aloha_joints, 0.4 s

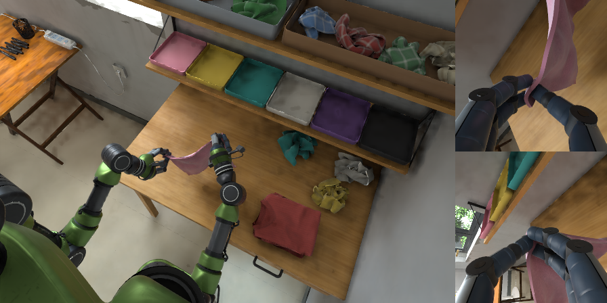R joints -8 -1 113 82 -41 80, 624 -27 1131, 81 45 -38, -2 -62 -78, 0, tips 0 -5 145, 12 4 146, -12 5 147. L joints -5 -10 133 22 -101 33, 504 146 1037, 81 -6 -58, -52 -53 -67, 0, tips 0 7 146, 12 -6 147, -12 -6 148. Torso joints 698. Base. Camera 124 -305 2017, 45 22 -86, 46 -89 1
[-0.084, -0.182, 2.317, 0.380, -1.770, 0.574, 0.00, 0.000, 0.007, 0.146, 0.012, -0.006, 0.147, -0.012, -0.006, 0.148, -0.138, -0.012, 1.979, 1.439, -0.716, 1.398, 0.00, 0.000, -0.005, 0.145, 0.012, 0.004, 0.146, -0.012, 0.005, 0.147, 0.698, 0.000, 0.000, 0.000]

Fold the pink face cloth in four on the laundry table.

[-0.277, -0.190, 2.381, 0.037, -1.796, 0.708, 0.00, 0.000, -0.010, 0.138, 0.012, 0.008, 0.141, -0.012, 0.009, 0.141, -0.144, -0.039, 1.933, 1.549, -0.584, 1.482, 0.00, 0.000, 0.013, 0.135, 0.012, -0.010, 0.139, -0.012, -0.010, 0.139, 0.698, 0.000, 0.000, 0.000]
